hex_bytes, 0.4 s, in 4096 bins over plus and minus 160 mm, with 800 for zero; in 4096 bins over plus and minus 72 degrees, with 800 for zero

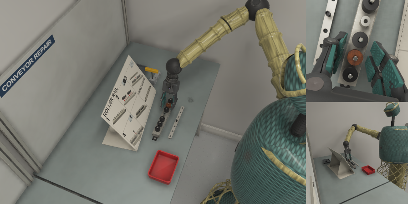R 57 1206 944, -12 94 -32, -93 1 38, 46. Base. Camera 2128, -2 78 62, 100 2 0

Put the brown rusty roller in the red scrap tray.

7FB805808800800800F33800800800
